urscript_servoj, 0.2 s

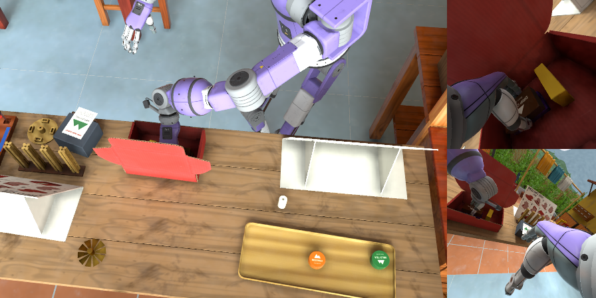R joints 21 63 11 130 64 -72 14, 430 -294 1007, 9 3 -100, 94 33 9, 96, tips 15 -12 123, 21 104 125, 4 106 125, -12 106 121. L joints 101 -1 -115 59 59 -86 111, 564 41 817, -14 15 -98, -72 -69 -1, 49, tips 14 -13 125, 21 -77 125, 4 -77 125, -13 -77 121. Torso joints 455. Base. Camera 855 716 2142, -29 -39 -88, -78 62 -2
servoj([0.3742, 1.1057, 0.1908, 2.2714, 1.1104, -1.2590, 0.2448]) # right
rq_move(0) # right
set_thumb([0.015, -0.012, 0.123]) # right
set_index([0.021, 0.104, 0.125]) # right
set_middle([0.004, 0.106, 0.125]) # right
set_ring([-0.012, 0.106, 0.121]) # right
servoj([1.7590, -0.0093, -2.0007, 1.0345, 1.0227, -1.5015, 1.9385]) # left
rq_move(126) # left
set_thumb([0.014, -0.013, 0.125]) # left
set_index([0.021, -0.077, 0.125]) # left
set_middle([0.004, -0.077, 0.125]) # left
set_ring([-0.013, -0.077, 0.121]) # left
set_torso([0.455])
set_base([0.000, 0.000, 0.0000])

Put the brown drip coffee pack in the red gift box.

set_index([0.021, 0.106, 0.125]) # right
set_middle([0.004, 0.107, 0.125]) # right
set_ring([-0.012, 0.107, 0.121]) # right
servoj([1.7583, -0.0100, -2.0003, 1.0298, 1.0223, -1.4998, 1.9355]) # left
rq_move(161) # left
set_thumb([0.014, -0.017, 0.124]) # left
set_index([0.021, -0.075, 0.125]) # left
set_middle([0.004, -0.076, 0.125]) # left
set_base([0.000, 0.000, 0.0001])
